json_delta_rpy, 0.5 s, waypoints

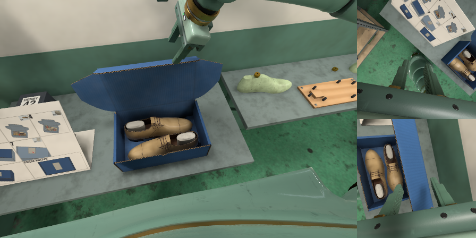R 492 -86 403, 35 35 -87, 93 -1 37, 56. L 234 456 482, 17 1 -99, 49 -87 7, 30. Base. Head -12 57. Camera 92 -14 678, 53 -11 -84, -20 -98 0

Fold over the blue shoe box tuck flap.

{"right": {"position": {"x": 36.2, "y": -1.2, "z": -20.6}, "rotation": {"roll": -0.7, "pitch": 19.2, "yaw": -0.3}, "grip": 0.50}, "left": {"position": {"x": 0.0, "y": 0.2, "z": 0.0}}, "head": {"pan": -0.1, "tilt": -0.1}}
